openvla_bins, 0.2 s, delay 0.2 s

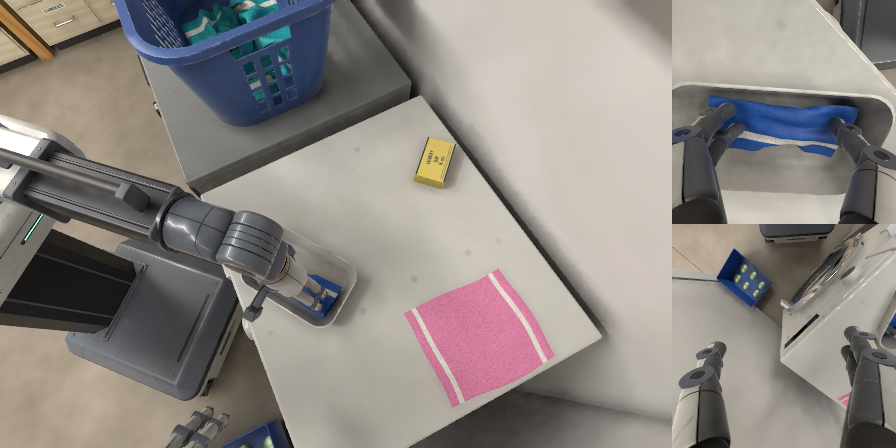R -178 310 414, 7 36 93, 32 -89 32, 126, tips 0 -75 146, 12 74 147, -12 74 147. L -83 113 646, 8 36 93, -87 -43 24, 97, tips 0 58 145, 12 -60 147, -12 -53 147. Camera 1508, -7 -36 -93

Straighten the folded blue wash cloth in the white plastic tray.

128 128 128 128 128 128 255 128 128 128 128 128 128 128 128 128 128 127 128 128 128 128 156 128 129 128 128 128 128 128 128 128
